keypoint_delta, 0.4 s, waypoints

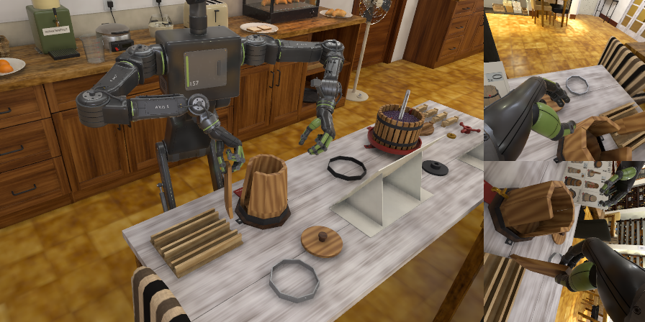R -17 686 986, 2 84 -55, 96 13 24, 8, tips 16 36 126, 22 59 122, 5 59 120, -10 40 66, -21 39 60. L 244 647 1081, -64 71 -30, -53 -11 84, 35, tips 15 -22 124, 24 -72 125, 6 -71 125, -10 -40 66, -21 -39 60. Base. Camera 1679, 2 55 83, 100 -4 0

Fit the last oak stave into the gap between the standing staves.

R538521555539502504520501509t500515495i499494498m499496498r500500500l501500500 L500500500503501496498500504t500500500i500501500m500500500r500500500l500500500 B500500500
